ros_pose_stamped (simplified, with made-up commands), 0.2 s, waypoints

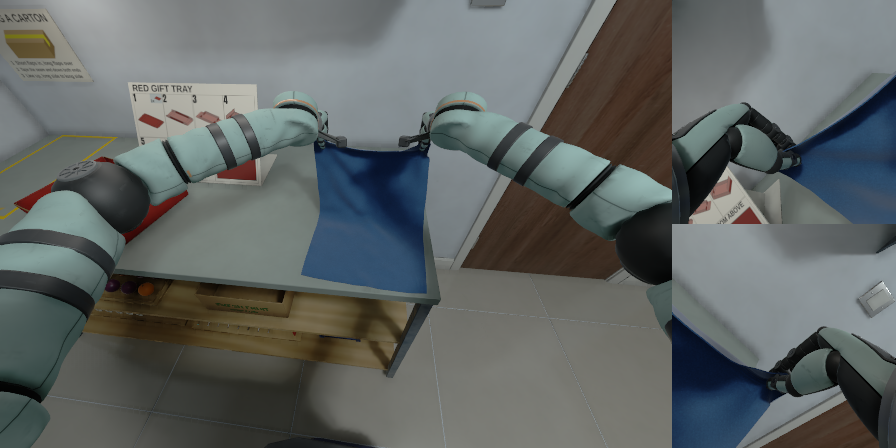R 762 -110 989, 38 0 -93, 93 0 38, 0, tips 13 30 106, 18 40 105, 3 39 106. L 748 130 990, 38 0 -92, -92 0 -38, 0, tips 13 -30 105, 18 -42 105, 4 -42 106. Base. Head 8 36. Camera 180 12 1312, 67 11 -73, 14 -99 -3
right_pose: {position: {x: 0.7617, y: -0.1103, z: 0.9891}, orientation: {x: 0.694, y: 0.694, z: 0.138, w: 0.135}}
right_gripper: {position: 0.0000}
right_thumb: {thumb_x: 0.0130, thumb_y: 0.0304, thumb_z: 0.1055}
right_index: {index_x: 0.0178, index_y: 0.0400, index_z: 0.1048}
right_middle: {middle_x: 0.0031, middle_y: 0.0393, middle_z: 0.1057}
left_pose: {position: {x: 0.7485, y: 0.1303, z: 0.9896}, orientation: {x: -0.695, y: 0.693, z: -0.139, w: 0.135}}
left_gripper: {position: 0.0000}
left_thumb: {thumb_x: 0.0126, thumb_y: -0.0302, thumb_z: 0.1053}
left_index: {index_x: 0.0175, index_y: -0.0416, index_z: 0.1053}
left_middle: {middle_x: 0.0037, middle_y: -0.0423, middle_z: 0.1061}
base: {forward: 0.0000, left: 0.0000, turn_left: 0.000}
head: {pan: 0.138, tilt: 0.629}

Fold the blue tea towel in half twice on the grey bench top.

right_pose: {position: {x: 0.7670, y: -0.1102, z: 0.9884}, orientation: {x: 0.694, y: 0.693, z: 0.138, w: 0.137}}
right_thumb: {thumb_x: 0.0136, thumb_y: 0.0485, thumb_z: 0.1001}
right_index: {index_x: 0.0163, index_y: 0.0300, index_z: 0.1007}
right_middle: {middle_x: 0.0040, middle_y: 0.0342, middle_z: 0.1033}
left_pose: {position: {x: 0.7492, y: 0.1312, z: 0.9903}, orientation: {x: -0.694, y: 0.692, z: -0.140, w: 0.138}}
left_gripper: {position: 0.0006}
left_thumb: {thumb_x: 0.0138, thumb_y: -0.0466, thumb_z: 0.0994}
left_index: {index_x: 0.0165, index_y: -0.0322, index_z: 0.1011}
left_middle: {middle_x: 0.0040, middle_y: -0.0363, middle_z: 0.1029}
base: {forward: -0.0008, left: -0.0008, turn_left: 0.000}
head: {pan: 0.131, tilt: 0.629}
